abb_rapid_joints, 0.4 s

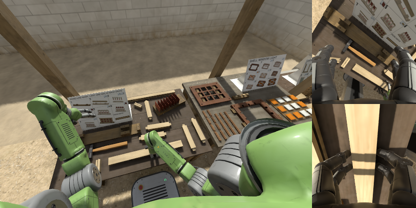R joints -31 -28 37 78 147 105 -2, 325 -53 759, 0 0 -100, -100 1 0, 53, tips 18 -34 147, 18 35 147, -18 35 147, -18 -35 147. L joints 17 -19 73 74 120 148 -132, 495 327 1064, 26 8 -96, 57 -82 8, 126, tips 18 74 147, 18 -74 147, -18 -74 147, -18 74 147. Torso joints 787. Base. Head -14 53. Camera 104 -17 1626, 59 -15 -80, -24 -97 0
T_ROB_R: MoveAbsJ [-30.9,-28.3,36.6,78.5,146.9,104.6,-1.5], vmax, fine, tool0;
T_ROB_R: g_MoveTo 53.2;
T_ROB_R: Set_thumb [18.4,-34.3,146.5];
T_ROB_R: Set_index [18.4,34.9,146.6];
T_ROB_R: Set_middle [-18.4,34.9,146.6];
T_ROB_R: Set_ring [-18.4,-34.9,146.8];
T_ROB_L: MoveAbsJ [17.2,-18.6,73.0,73.9,119.8,147.9,-131.9], vmax, fine, tool0;
T_ROB_L: g_MoveTo 126.1;
T_ROB_L: Set_thumb [18.4,74.0,146.6];
T_ROB_L: Set_index [18.4,-74.1,146.5];
T_ROB_L: Set_middle [-18.4,-74.1,146.5];
T_ROB_L: Set_ring [-18.4,74.1,146.5];
Set_torso [787.3];
Set_base [0.0,0.0,0.0];
Set_head [-14.1,52.6];

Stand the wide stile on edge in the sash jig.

T_ROB_R: g_MoveTo 23.1;
T_ROB_R: Set_thumb [18.4,-17.2,143.9];
T_ROB_R: Set_index [18.4,11.7,141.8];
T_ROB_R: Set_middle [-18.4,11.6,141.8];
T_ROB_R: Set_ring [-18.4,-11.6,142.0];
Set_base [-0.2,-0.1,0.0];
